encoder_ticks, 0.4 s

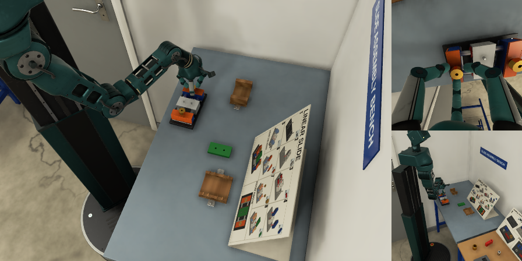R joints -102 18 84 -9 -62 -167, -7 464 72, 0 0 -100, 0 -100 0, 33, tips 0 -25 153, 21 12 152, -21 12 152. Torso joints 844. Base. Camera 791 78 1128, -49 23 -84, 51 86 -6
884,2252,3002,1950,1338,152,33,0,-25,153,21,12,152,-21,12,152,844,0,0,2048

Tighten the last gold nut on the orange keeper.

883,2251,3002,1947,1338,155,24,0,-19,153,18,10,153,-17,10,153,844,0,0,2048
